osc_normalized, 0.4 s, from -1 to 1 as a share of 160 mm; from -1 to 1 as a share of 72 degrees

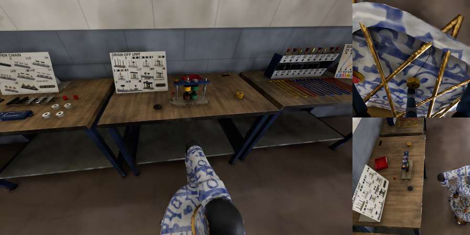R 181 26 272, -11 0 -99, -8 -100 1, 142, tips 0 -112 126, 98 56 127, -71 41 146. Base. Camera 23 145 1372, 73 -6 -68, -8 -100 0

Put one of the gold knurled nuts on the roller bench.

[-0.007, -0.003, 0.042, -0.004, -0.003, -0.007, -1.00, 0.000, 0.000, 0.000, 0.000, 0.000, 0.000, 0.000, 0.000, 0.000, 0.000, 0.000, 0.000]
